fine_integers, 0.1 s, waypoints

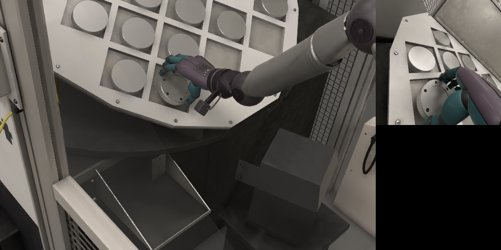R 766 16 323, 51 0 -86, 86 9 51, 81, tips 14 1 124, 21 96 125, 4 98 125, -13 93 122, -27 91 109. Camera 9 712 1224, 50 -49 -71, -66 -75 5
76635,1638,32331,18226,19980,5014,8058,1429,141,12448,2138,9611,12547,379,9787,12525,-1267,9336,12175,-2712,9110,10851

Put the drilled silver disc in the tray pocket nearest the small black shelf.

77203,1643,30931,18251,20019,4983,6646,1609,5061,11478,2006,6775,12539,390,8243,12510,-1159,8624,12188,-2731,9338,10800
